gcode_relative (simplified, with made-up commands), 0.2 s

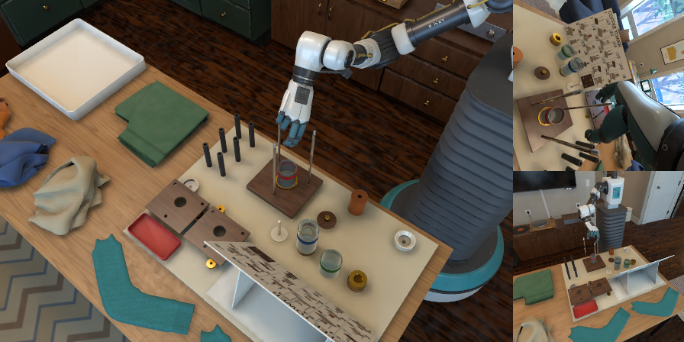R 549 -451 280, 19 -26 -95, 81 58 1, 67, tips 15 6 124, 24 88 126, 6 88 126, -10 40 66, -22 39 60. Base. Camera 1173 -17 1199, -42 -38 -83, -63 77 -3

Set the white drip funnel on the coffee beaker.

G91 G1 X3.4 Y3.2 Z19.9 A0.0 B-0.1 C1.0 S67.4
